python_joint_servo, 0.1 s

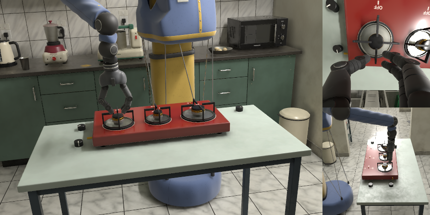R joints 102 70 -123 95 -70 6 37, 654 -630 150, -6 6 -100, 23 97 5, 30, tips 0 -27 176, 15 25 178, -15 26 177. Torso joints 858. Base. Camera 1953 -950 632, -87 35 -34, 39 92 -5
arm.servo_j([1.776, 1.229, -2.139, 1.654, -1.223, 0.111, 0.641])
arm.gripper.move(0.030)
arm.move_thumb(0.000, -0.027, 0.176)
arm.move_index(0.015, 0.025, 0.178)
arm.move_middle(-0.015, 0.026, 0.177)
torso.move(0.858)
base.move(0.000, 0.000, 0.000)

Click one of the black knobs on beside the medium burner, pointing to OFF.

arm.servo_j([1.786, 1.230, -2.133, 1.655, -1.240, 0.116, 0.641])
arm.move_thumb(0.000, -0.028, 0.177)
arm.move_index(0.015, 0.026, 0.178)
arm.move_middle(-0.015, 0.026, 0.178)
